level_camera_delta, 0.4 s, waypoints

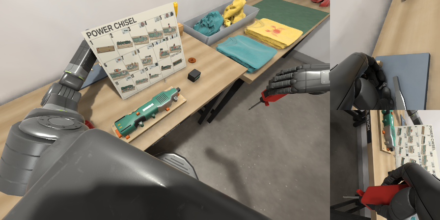R 383 316 242, 3 89 45, -100 0 7, 29, tips 14 24 124, 20 68 125, 4 69 125, -13 68 122, -28 65 109. L -290 468 646, -2 100 8, -22 7 -97, 6, tips 18 -32 106, 18 -62 108, 6 -44 74, -10 -41 66, -21 -39 60. Base. Head 26 57. Camera 474, -3 87 49, 100 3 0

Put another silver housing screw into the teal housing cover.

R500499500500500500485t503536485i500478492m500488495r501495499l501500500 L497501501501499505501t499501501i499501500m500501500r500500500l500500500 B500500500
